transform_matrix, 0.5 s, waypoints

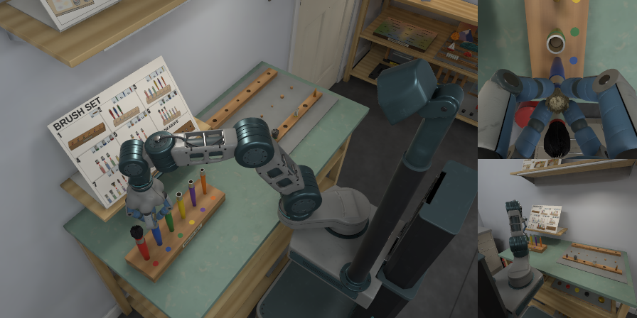R 493 411 201, 0 0 -100, -74 68 0, 19, tips 0 -18 156, 19 0 156, 0 20 156, -20 0 156. Base. Camera -86 751 1184, 39 -52 -76, -80 -60 0
matrix: -0.676 -0.736 0.004 0.493 -0.736 0.676 -0.001 0.411 -0.002 -0.003 -1.000 0.201; gripper: 0.019; thumb: 0.000 -0.018 0.156; index: 0.019 0.000 0.156; middle: 0.000 0.020 0.156; ring: -0.020 0.000 0.156
base: 0.000 0.000 0.000

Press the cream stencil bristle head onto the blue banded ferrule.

matrix: -0.676 -0.737 0.004 0.493 -0.737 0.676 -0.001 0.411 -0.002 -0.003 -1.000 0.195; gripper: 0.004; thumb: -0.001 0.000 0.146; index: -0.010 0.002 0.138; middle: -0.003 -0.015 0.131; ring: 0.015 0.002 0.132
